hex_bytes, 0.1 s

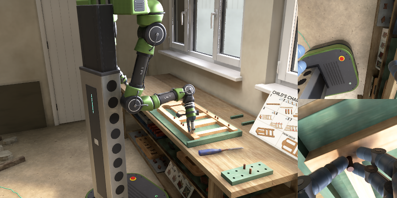R 230 722 1516, 9 99 11, -8 -11 99, 6, tips 0 -7 145, 12 20 147, -12 11 147. L -230 660 2079, -1 100 0, 95 1 31, 111, tips 0 65 146, 12 -63 147, -12 -63 147. Base. Camera 774, -1 32 95, 100 3 0

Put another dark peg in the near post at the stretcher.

800800800800800800FFF8007B082280080080080082A8158008008008008008001EB800800800800800800800800800800800800
